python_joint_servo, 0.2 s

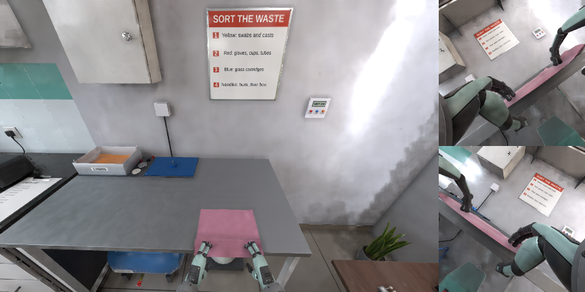R joints -10 26 -41 115 -56 -32 97, 368 -93 -4, 65 31 -70, 72 4 69, 44, tips 13 11 104, 18 68 105, 4 68 105. L joints 7 31 -63 113 -48 -61 115, 365 48 -5, 65 -29 -70, -73 3 -69, 45, tips 12 -11 104, 18 -68 105, 4 -68 105. Torso joints 333. Base. Head 1 27. Camera 105 2 599, 87 2 -49, 2 -100 0
right.servo_j([-0.183, 0.449, -0.711, 2.015, -0.981, -0.556, 1.693])
right.gripper.move(0.044)
right.move_thumb(0.013, 0.011, 0.104)
right.move_index(0.018, 0.068, 0.105)
right.move_middle(0.004, 0.068, 0.105)
left.servo_j([0.120, 0.535, -1.094, 1.976, -0.834, -1.069, 2.001])
left.gripper.move(0.045)
left.move_thumb(0.012, -0.011, 0.104)
left.move_index(0.018, -0.068, 0.105)
left.move_middle(0.004, -0.068, 0.105)
torso.move(0.333)
base.move(0.000, 0.000, 0.000)
head.move(0.025, 0.473)

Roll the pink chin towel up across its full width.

right.servo_j([-0.171, 0.445, -0.698, 2.004, -1.001, -0.541, 1.706])
right.move_middle(0.003, 0.068, 0.105)
left.servo_j([0.132, 0.536, -1.083, 1.970, -0.832, -1.061, 2.000])
left.gripper.move(0.044)
left.move_middle(0.003, -0.066, 0.105)
head.move(0.027, 0.474)
